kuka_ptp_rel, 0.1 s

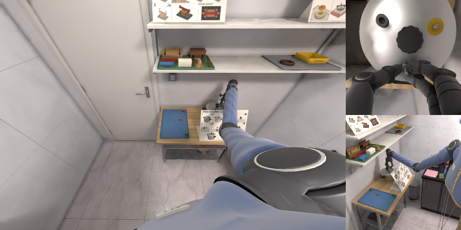R joints 36 31 35 55 3 -101 -21, 732 -926 168, 1 0 -100, 88 -47 1, 6, tips 0 -15 175, 15 18 177, -15 10 176. Torso joints 932. Base. Head -26 44. Camera 131 -47 951, 64 -31 -70, -44 -90 0

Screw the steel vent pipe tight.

PTP_REL {A1 -0.01, A2 -0.02, A3 0.02, A4 0.00, A5 0.09, A6 -0.01, A7 0.10}
GRIP(7.1)
SET_thumb({thumb_x 0.0, thumb_y -4.2, thumb_z 1.7})
SET_index({index_x 0.0, index_y 4.2, index_z 1.1})
SET_middle({middle_x 0.0, middle_y 2.8, middle_z 1.1})
